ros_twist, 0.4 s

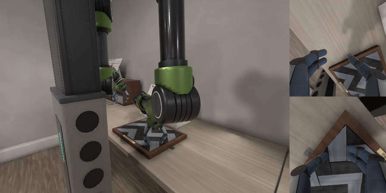R 235 -15 844, -1 1 -100, -72 69 2, 48, tips 0 -32 145, 12 33 147, -12 33 147. L 281 428 969, -3 2 -100, 82 -56 -3, 52, tips 0 35 145, 12 -34 146, -12 -34 146. Base. Camera -217 -501 1235, 61 76 -21, 78 -62 -1

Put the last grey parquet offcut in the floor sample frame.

right_twist: {linear: {x: 0.000, y: 0.001, z: 0.012}, angular: {x: 0.00, y: 0.00, z: 0.00}}
right_gripper: {position: 0.053}
right_thumb: {thumb_x: 0.000, thumb_y: -0.007, thumb_z: 0.001}
right_index: {index_x: 0.000, index_y: 0.000, index_z: 0.000}
right_middle: {middle_x: 0.000, middle_y: 0.000, middle_z: 0.000}
left_twist: {linear: {x: 0.000, y: 0.000, z: 0.000}, angular: {x: 0.00, y: 0.00, z: 0.00}}
left_gripper: {position: 0.052}
left_thumb: {thumb_x: 0.000, thumb_y: 0.000, thumb_z: 0.000}
left_index: {index_x: 0.000, index_y: 0.000, index_z: 0.000}
left_middle: {middle_x: 0.000, middle_y: 0.000, middle_z: 0.000}
cmd_vel: {linear: {x: 0.000, y: 0.000}, angular: {z: 0.000}}
